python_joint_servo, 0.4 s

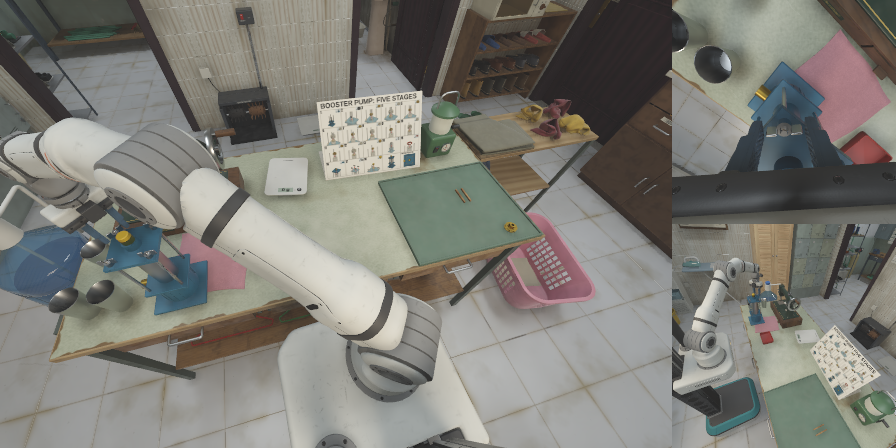R joints -51 49 60 0 71 8, 495 535 276, 0 0 -100, 68 -73 0, 42. Torso joints 580. Base. Camera -7 129 801, 56 -17 -81, -30 -96 0
arm.servo_j([-0.889, 0.857, 1.045, -0.002, 1.239, 0.142])
arm.gripper.move(0.042)
torso.move(0.580)
base.move(0.000, 0.000, 0.000)

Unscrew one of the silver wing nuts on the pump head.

arm.servo_j([-0.885, 0.896, 0.970, 0.000, 1.272, 0.139])
arm.gripper.move(0.050)
